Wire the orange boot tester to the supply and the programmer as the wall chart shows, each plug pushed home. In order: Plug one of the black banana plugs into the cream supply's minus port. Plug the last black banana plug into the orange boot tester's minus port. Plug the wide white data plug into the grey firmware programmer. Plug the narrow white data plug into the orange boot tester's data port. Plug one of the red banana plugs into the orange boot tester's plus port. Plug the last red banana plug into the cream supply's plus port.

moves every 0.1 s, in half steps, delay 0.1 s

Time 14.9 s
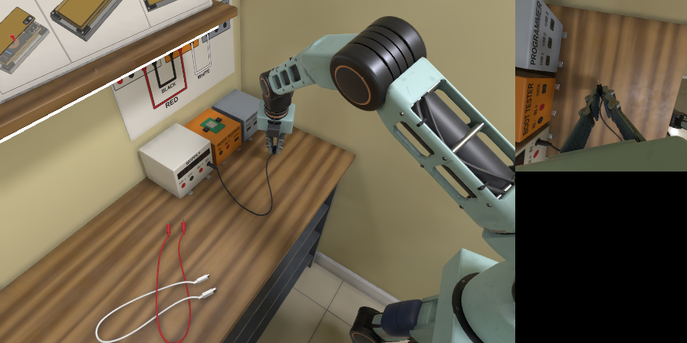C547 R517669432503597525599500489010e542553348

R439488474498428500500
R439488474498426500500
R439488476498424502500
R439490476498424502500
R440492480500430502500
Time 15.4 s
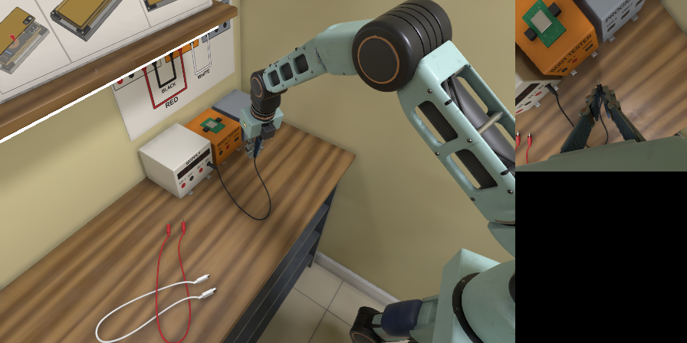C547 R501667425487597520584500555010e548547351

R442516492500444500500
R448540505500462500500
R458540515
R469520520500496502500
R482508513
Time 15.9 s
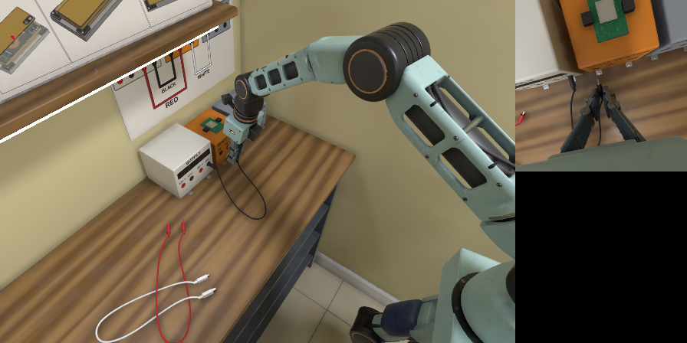C547 R487672425481597514558500582010e549557358

R493504507
hold
hold
hold
R497500507
R492498512
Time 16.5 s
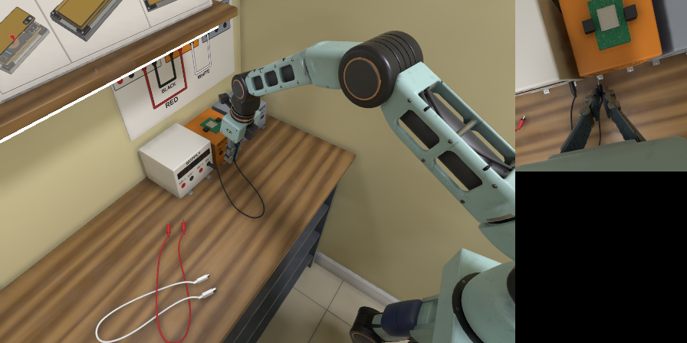C547 R486673427480597514558500582010e548560359

R490500512
R489500508
R488498510
R484498515
R482500515502500502500
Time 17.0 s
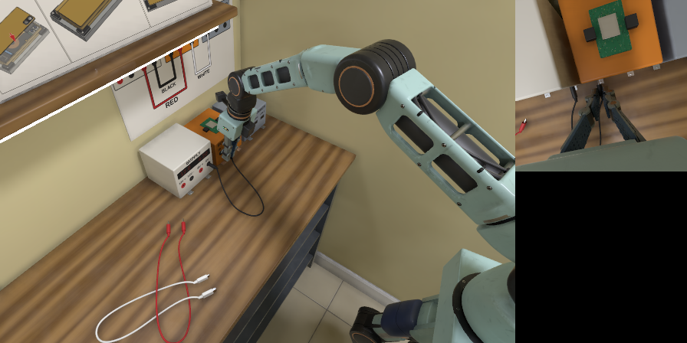C547 R483673429481597513558500582010e547564360

R482500515
R481500517
R482498515
R484498515
hold
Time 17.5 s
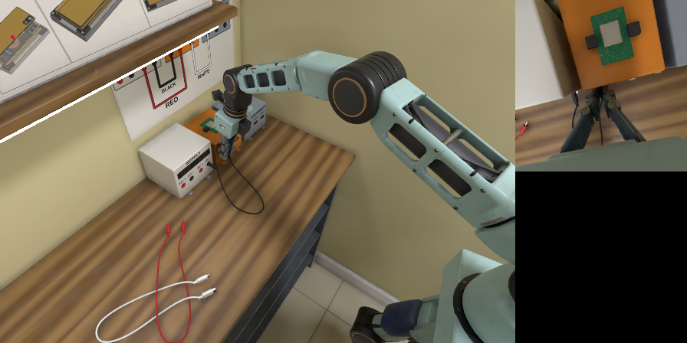C547 R481673430482598512558501582010e545569361

R491496510
R499496506
R503496504
R504496501
hold
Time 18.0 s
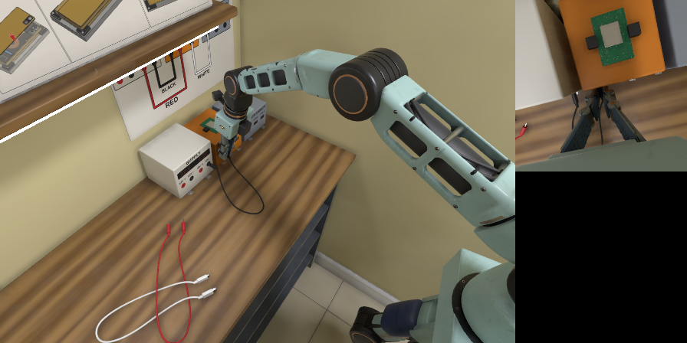C547 R481673430480597513558500582010e546567360

hold
R504496501500500500514
hold
hold
hold
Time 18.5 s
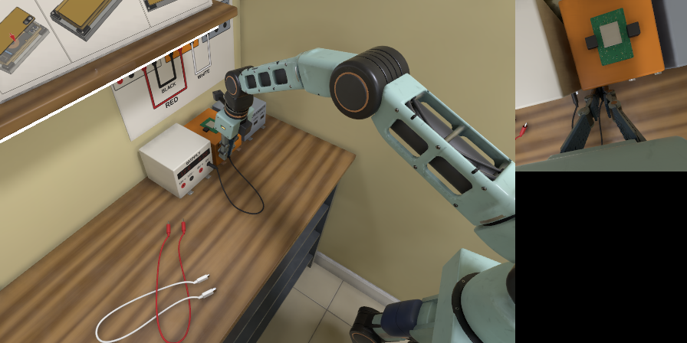C547 R482673430480597514558500582016e546567360

R500498498
R505480495
R508462485502504500500
R506460452502520502500
R500472415502536502505
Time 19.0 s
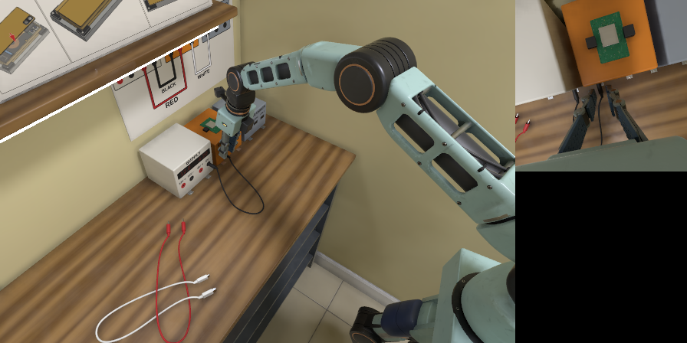C547 R483669429480597515559500581024e547561359

R496484391502548502500
R494492383502554502500
R492500382502556502500
R490502384504554499500
R490502384504556499500
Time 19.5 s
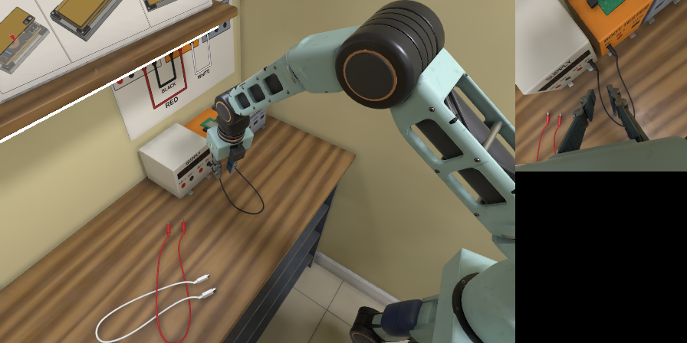C547 R482664401485596525587501549029e538542334

R493498388504556499500
R493496386504556499500
R491498386504554499500
R490502384504554497500
R490506382504556497500
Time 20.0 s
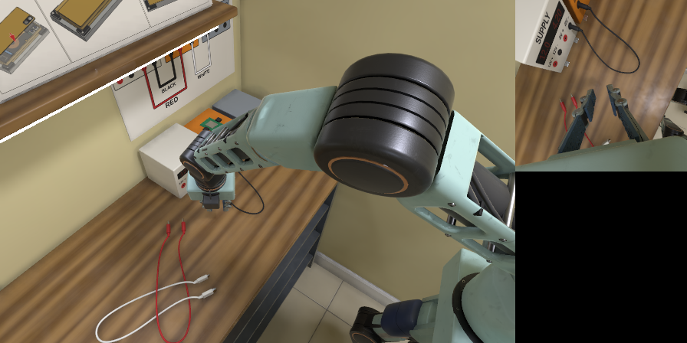C547 R480664370500595532600501499029e527542299

R490510382504556497500
R493514388504554497500
R492518394504552497500
R492520404504548497500
R494516428502536498500
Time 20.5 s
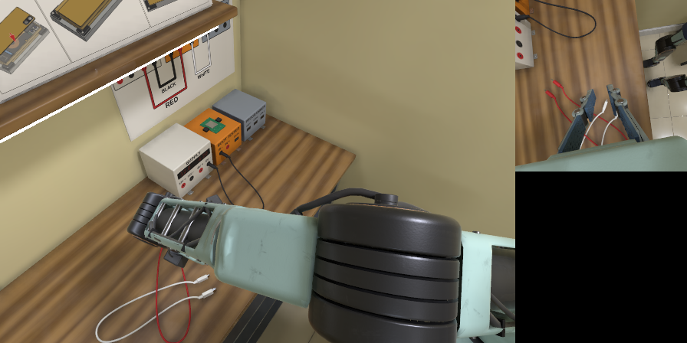C547 R477667339518593531586500450029e523552274

R496510454500524498500
R498506476500514500500
R498502488
R499500496
hold
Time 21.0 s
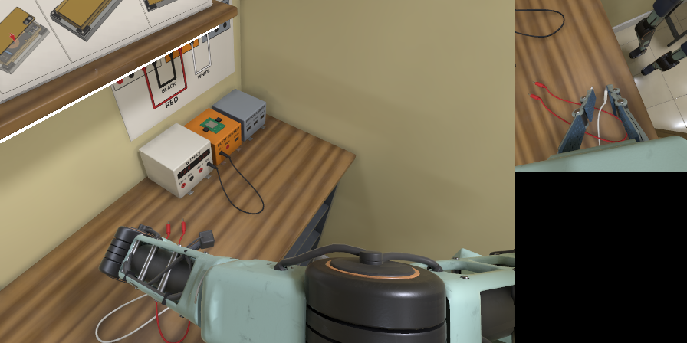C547 R476669326525593528574501433029e522558268

R500500500
hold
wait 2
R497514494507514493500
R492528489513528484500
R487542486517536479500
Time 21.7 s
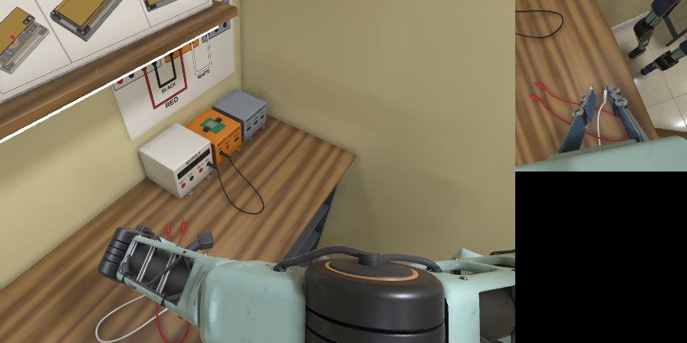C547 R476670326528592529571500430029e521561268

R485546486518540477500
R490546490513530482500
R495544495506518489471
R500528498
hold
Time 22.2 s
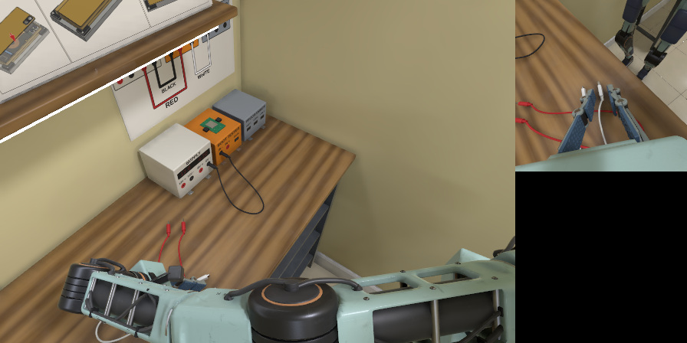C547 R473681323552581529548500413029e513589277

hold
hold
hold
R500498500
R498480500
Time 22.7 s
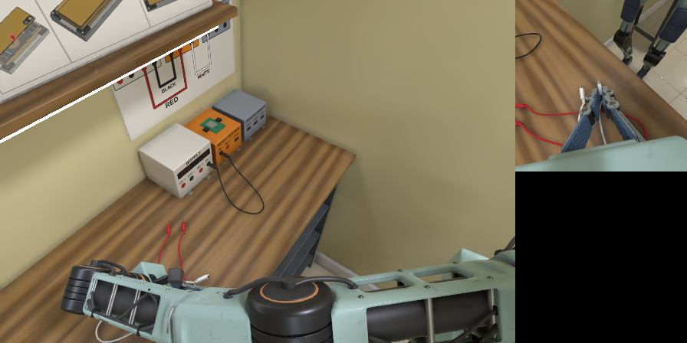C547 R473683323552581528548500412007e513590278

R500456500
R500444500
R498446502
R498466502
R500488500
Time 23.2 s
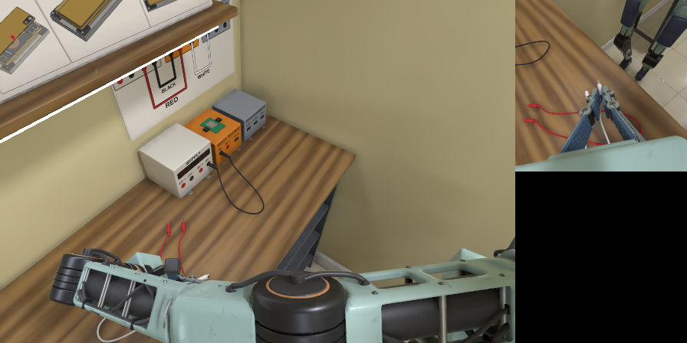C547 R473672323551581528548500412007e514582276

hold
hold
R508498521493490497500
R514496546485478492500
R521494576478468488500
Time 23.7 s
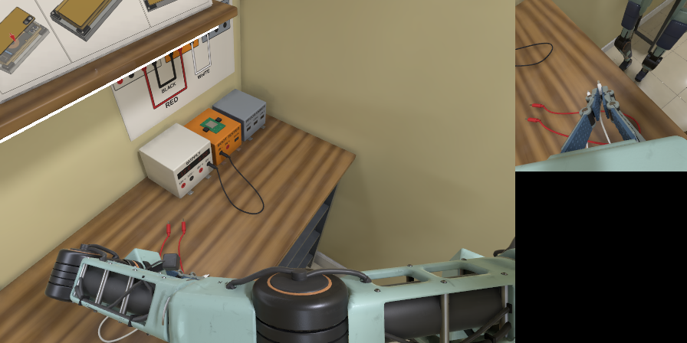C547 R473670324552581528551498414007e514581277

R524494595473458482500
R528496607472452476500
R529496611473450474500e494512558
R531496610475448472500
R531496608479448469500
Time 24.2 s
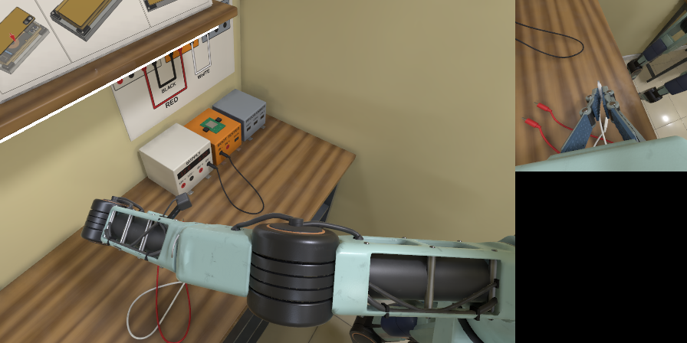C547 R480669350555578529576468443007e512579291

R530496606482446467500
R528496607484446464500
R528494607488448464500
R532496606492448463500
R532496606496446462500
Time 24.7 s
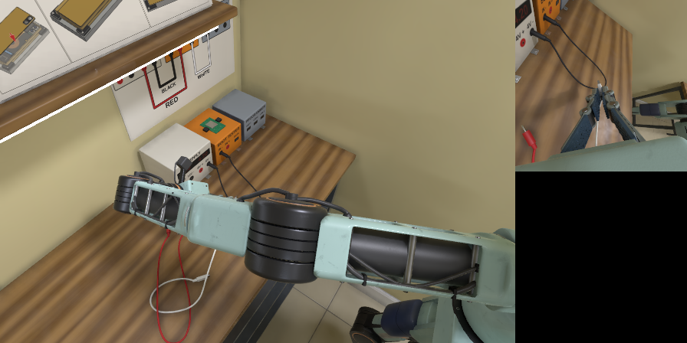C547 R488668379561566545576436491007e512585303

R533494608500444462500
R535494608503444461500
R536494603506444462500
R536494601510444464500
R536496601514446465500
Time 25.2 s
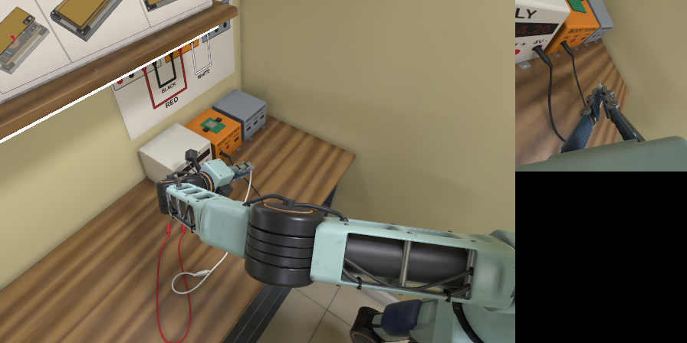C547 R498667409551545573544413523007e512588302

R534500606518444464500
R534502606521444468500
R528502593520450474500
R526500583519456479500
R518508572517462483500e550658496
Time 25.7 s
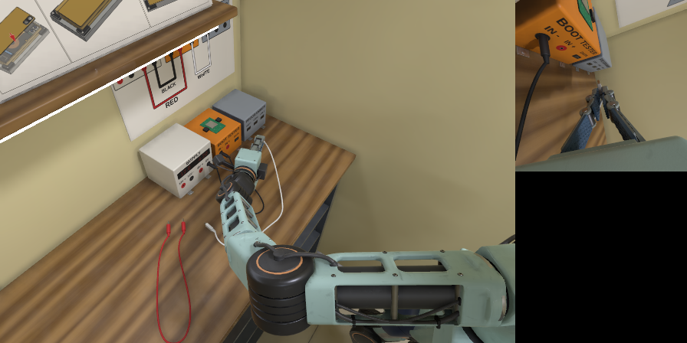C547 R508667437519520596503402520007e513610296

R502532559514472487500e550626522
R485550543509484494500e539576538
R475540531504492499500e515524542
R475518518e498490535
R481506509e493482521
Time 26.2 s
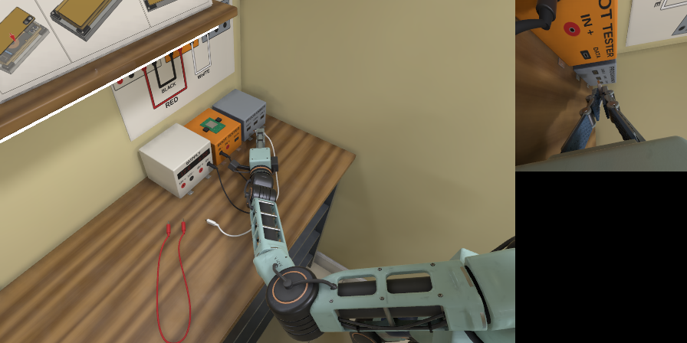C547 R508675452500509600489401509007e522635303

R491502506e496488511
R496500503e497492507
Re497492505
hold
hold
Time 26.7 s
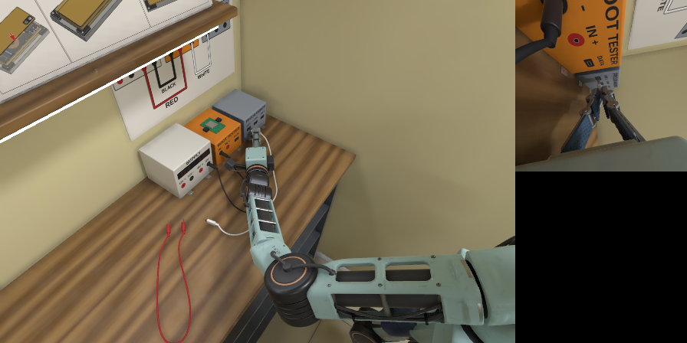C547 R505676453499509600490401509007e521632306

hold
R496500503e495488509
R493502505e494482515
R491502506e496484515
R493500505e498488513
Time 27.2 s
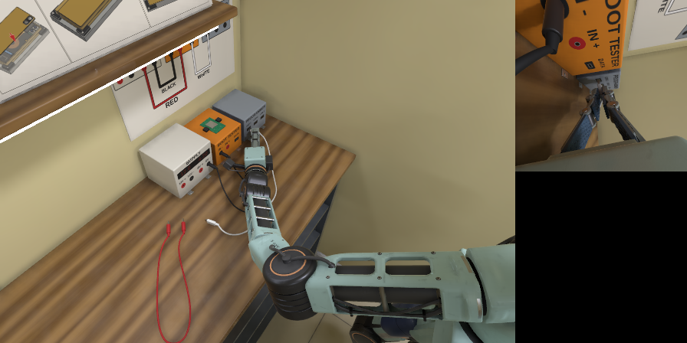C547 R504676454500509600490401509007e520629308

R490502504e498492511
R491502506e500498510
R487504508502498502500e503502518
R482506513507498503500e507500527
R478504516505498505500e505498530
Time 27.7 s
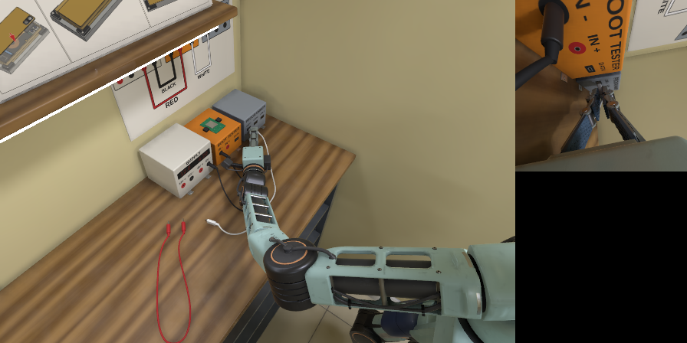C547 R503677455500507600491401507007e520627311

R477502518e502492526
R480500516498496502500e501492518
R480502514498496502500
R486500511
R491500506e498494502
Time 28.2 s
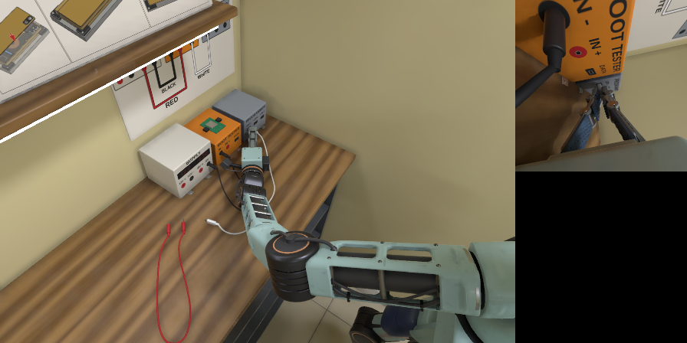C547 R502677455500505600494400505007e520626314

R496500503e498492500
R500500500e498494500
R500500500e498496500
Re500498500
hold
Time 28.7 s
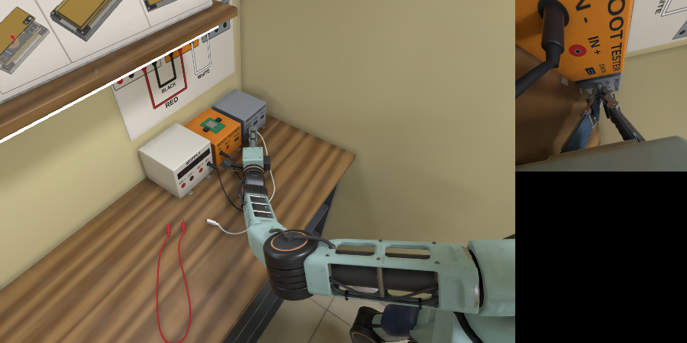C547 R502677455499506600494400506007e519625314

hold
R500500500500500500515
R500500500500500500513
hold
hold
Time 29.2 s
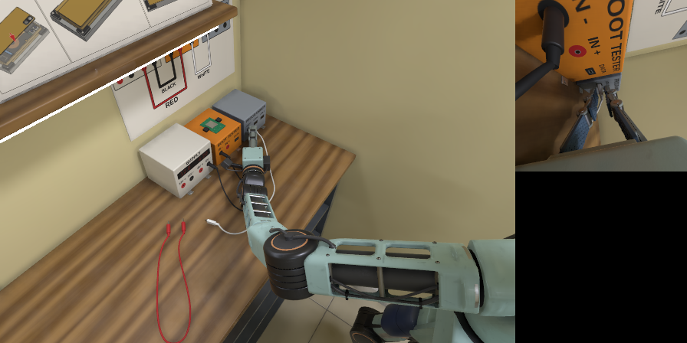C547 R502677455499506600494400506020e520625314

R499500496
R500498478
R499492458496500503500
R497466456479502518500
R496444464463504531504
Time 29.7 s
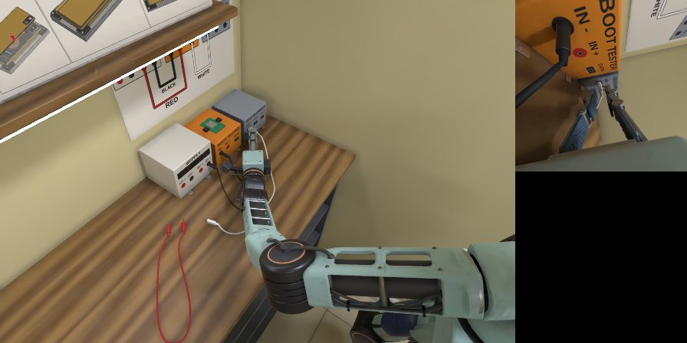C547 R502676449498509600496400509020e518624309

R498444462459504533500
R499458458460504529500e502516429
R492464455464502526500e500502451
R479474439462500527500e489454461
R471494412458498525503e485424458
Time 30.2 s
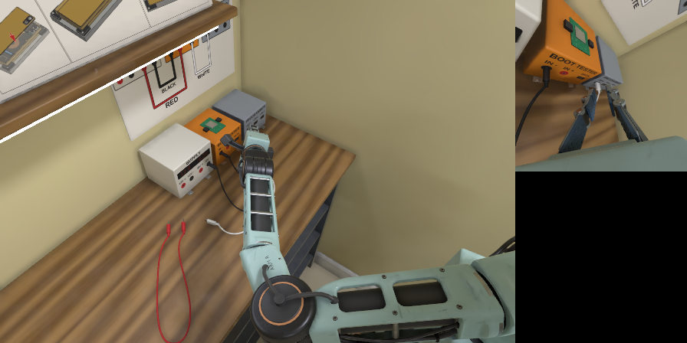C547 R500663438493543590524413543024e515619290

R463506393453494522500e487410458
R460512387452492518500e490400467
R459510389450492517500e494396479
R459512387448492515500e499404494
R461512393449490513500e503408504
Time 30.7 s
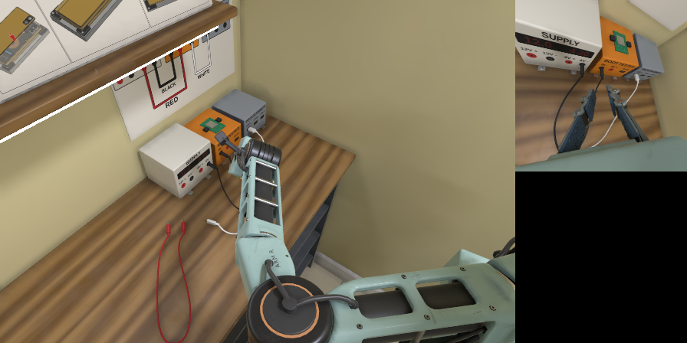C547 R490664409477574563535445576027e512596280

R459516389447488511505e504416513
R460518395449488509500e504434526
R459520403450486506500e503448532
R466518421458488505497e502464536
R476512443470490503500e501478530
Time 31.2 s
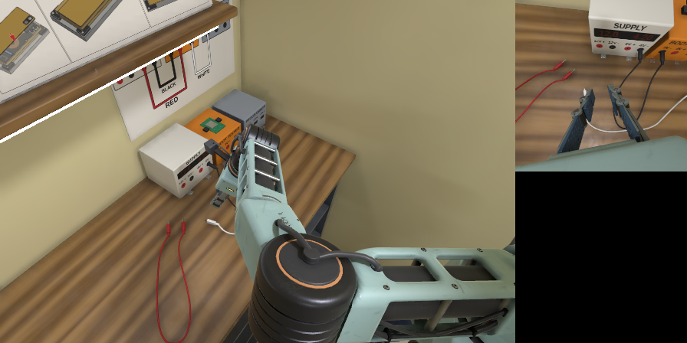C547 R480668381465591522529488595032e513577282

R488508467482494501500
R493506485
R497502496496498501500
hold
R500500500
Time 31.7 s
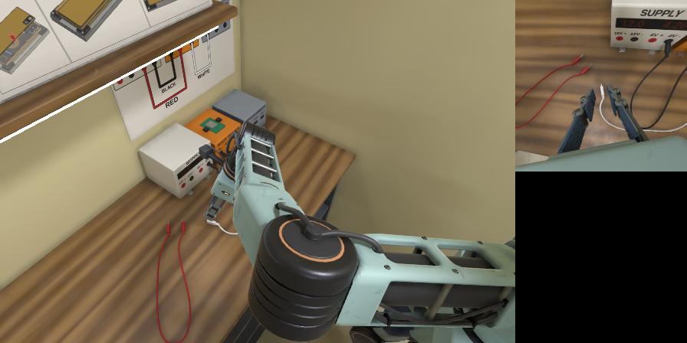C547 R477669374463593510525500597029e514574286

hold
hold
hold
R500516498504504510500
R501532496506508521500
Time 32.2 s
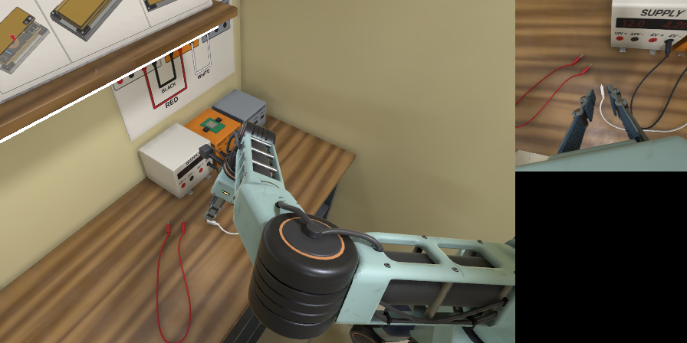C547 R477670374462592510525500597029e514573286

R503546493509512529500e497524482
R503552495509514531500e495542481
R504546497508508521500
R502532500
R502518500500502502500
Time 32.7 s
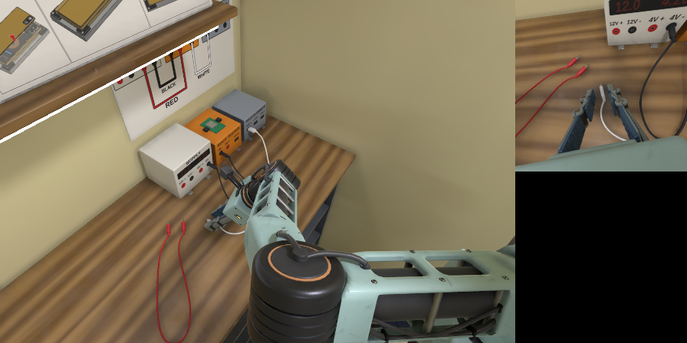C547 R478682373445581520534500594029e513581283

hold
R500506500500500498490
R500506500500500498490
R500506500500500500490
R500504500500500500480
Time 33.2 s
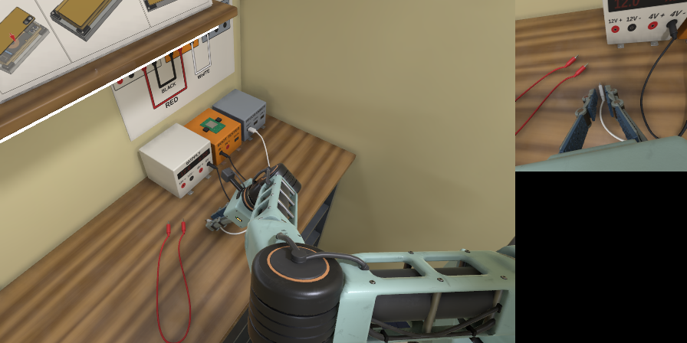C547 R478682373444581521534500594018e513582283

hold
hold
hold
hold
R500490500
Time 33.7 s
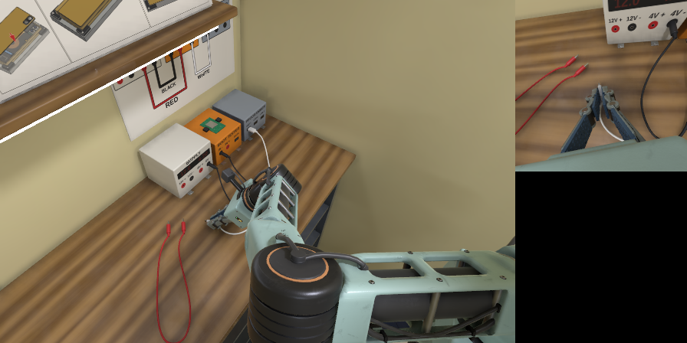C547 R478683373444580521534500594007e513582283

R502468500e503480495
R500448500e507466491
R498442500e509458490
R498458502e507466493
R500480502e502488502
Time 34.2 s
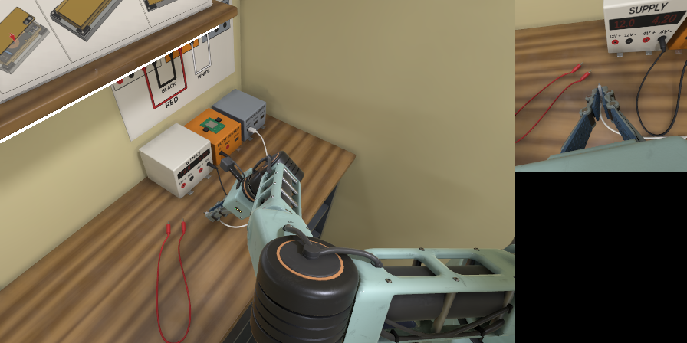C547 R478672373444581521535500594007e514576281

hold
hold
hold
R507498517513502494500
R517496540528504485500
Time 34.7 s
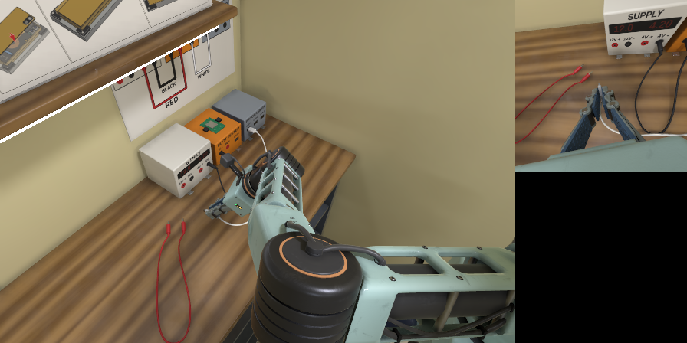C547 R478671374445581521535499594007e514574281

R525494565543508477500e502546451
R531494584554510473500e502570443
R534494594561510467500e505592444
R535492598565510465500
R538490603567510462500
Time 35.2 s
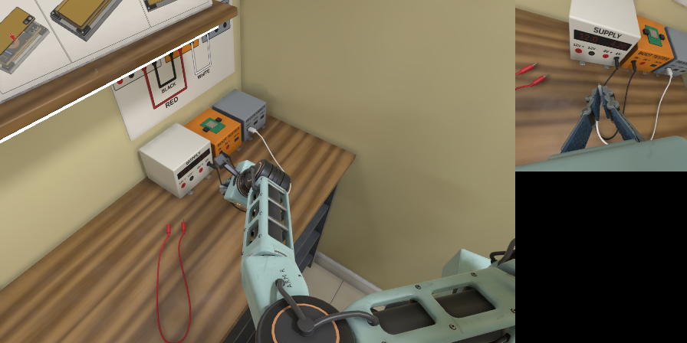C547 R486670394468573560534450580007e515588270

R540490603564508461500
R541490600562506461500
R541494600562506459500
R539498601562504457500e496556574
R533506598556502458500e499556591
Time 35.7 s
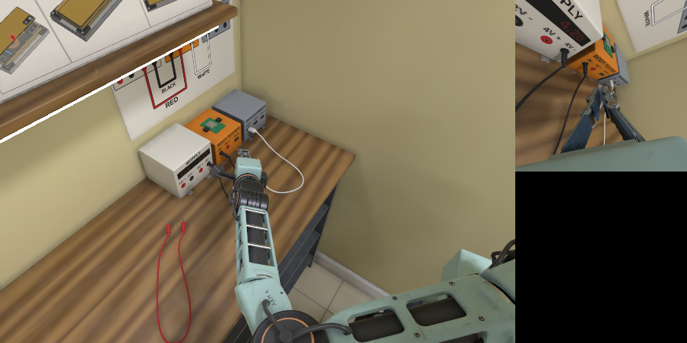C547 R496667422494534594509406534007e515610274

R513530577540502471500e506560592
R495552554521502482500e510552582
R481544534509500492500e508530561
R480524524e503508544
R484510515500498500500
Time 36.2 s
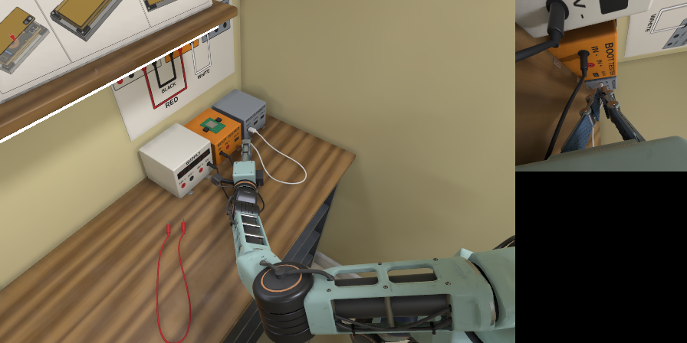C547 R496676438500509600490401509007e516621297

R489504508
hold
R498502500
hold
hold
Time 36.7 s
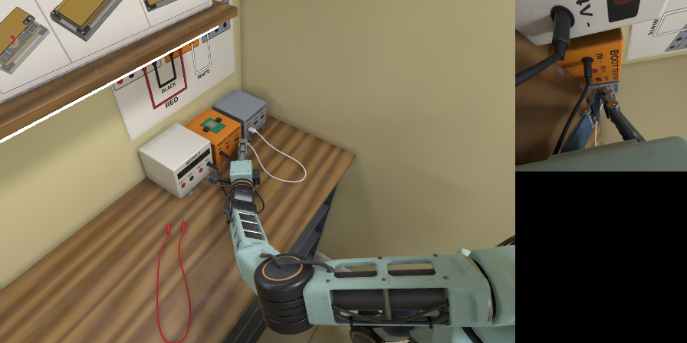C547 R494676439499509600490401509007e516621300

R500500498
hold
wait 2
R497498505
R493498507
R493500507
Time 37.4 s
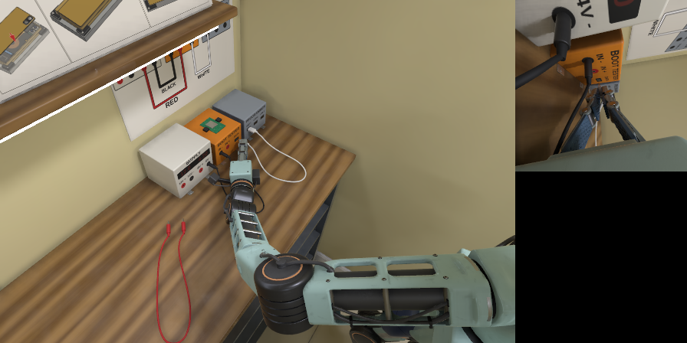C547 R494676440499509600490401509007e516621301

R493500505
R493500505
R491502506
R489502506505498503500
R485504507507498503500
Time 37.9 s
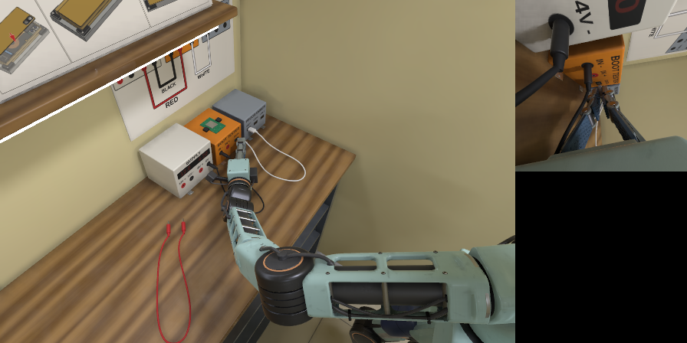C547 R493676441500509600490401509007e516620303

R482504511505498503500
R478502514501498506500
hold
R486500511498496502500
R491498508
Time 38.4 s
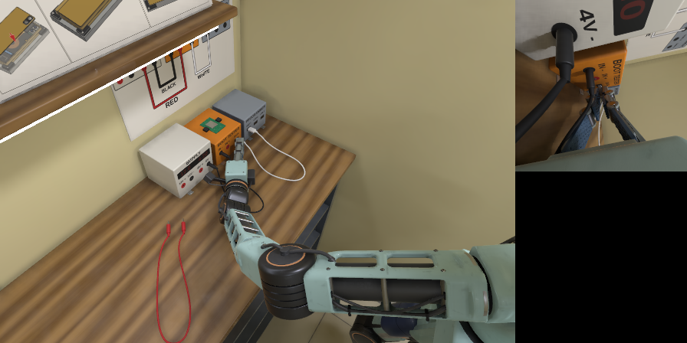C547 R492677441501505600494400505007e517622306

R496498503
R502500500
R506500497
hold
hold
